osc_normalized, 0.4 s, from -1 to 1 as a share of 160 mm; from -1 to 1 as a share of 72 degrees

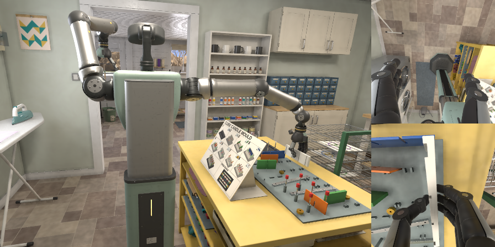R -6 -884 921, -1 -1 -100, 1 -100 1, 7, tips 0 -13 145, 23 12 147, 0 11 147, -23 11 147. L 510 228 1365, 0 0 -100, 0 -100 0, 126, tips 0 76 145, 23 -74 147, 0 -74 147, -23 -74 147. Base. Camera -1048 56 1432, 94 -23 -26, -23 -97 3

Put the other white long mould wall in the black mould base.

[-0.001, 0.002, 0.369, 0.000, 0.000, 0.000, 1.00, 0.000, 0.000, 0.000, 0.000, 0.000, 0.000, 0.000, 0.000, 0.000, 0.000, 0.000, 0.000, 0.000, 0.000, 0.000, 0.000, 0.000, 0.000, -1.00, 0.000, 0.000, 0.000, 0.000, 0.000, 0.000, 0.000, 0.000, 0.000, 0.000, 0.000, 0.000, 0.000, 0.000, 0.000]
